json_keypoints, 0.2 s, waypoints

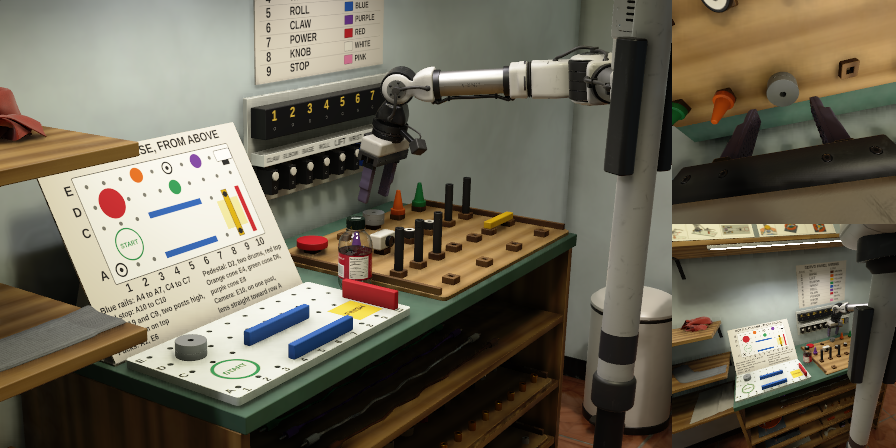R 870 96 81, 21 11 -97, -44 90 0, 62. Base. Camera -830 1109 568, 85 -46 -27, -48 -88 1
{"arm": {"points": [844.0, 82.7, 197.3, 887.5, 58.6, 80.6, 851.8, 132.4, 80.9]}, "base": [0.0, 0.0, 0.000]}

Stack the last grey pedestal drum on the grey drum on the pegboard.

{"arm": {"points": [843.2, 83.3, 173.4, 886.6, 59.1, 56.7, 850.9, 132.9, 56.9]}}
